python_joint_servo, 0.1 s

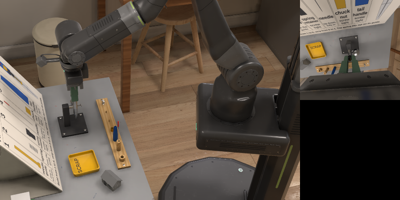R joints -21 38 81 0 61 3, 568 122 931, 0 0 -100, 30 -95 0, 9. Torso joints 419. Camera 308 1238 1991, 2 -73 -69, -100 -7 5
arm.servo_j([-0.362, 0.656, 1.409, -0.004, 1.073, 0.057])
arm.gripper.move(0.009)
torso.move(0.419)

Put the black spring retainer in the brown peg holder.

arm.servo_j([-0.362, 0.657, 1.409, -0.002, 1.073, -0.433])
arm.gripper.move(0.000)
